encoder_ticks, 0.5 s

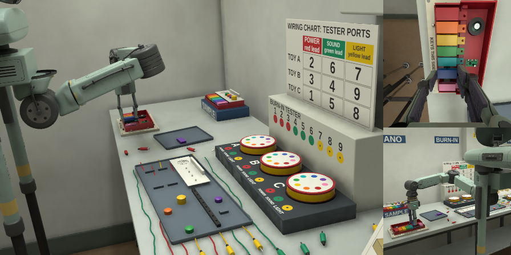R joints 0 106 -90 107 -75 85 16, 507 389 69, 0 0 -100, 100 1 0, 44. Torso joints 618. Base. Camera 420 -1267 522, 20 93 -31, 97 -24 -9
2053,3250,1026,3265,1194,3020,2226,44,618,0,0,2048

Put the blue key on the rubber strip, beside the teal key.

2051,3240,1011,3268,1179,3009,2228,38,618,0,0,2048
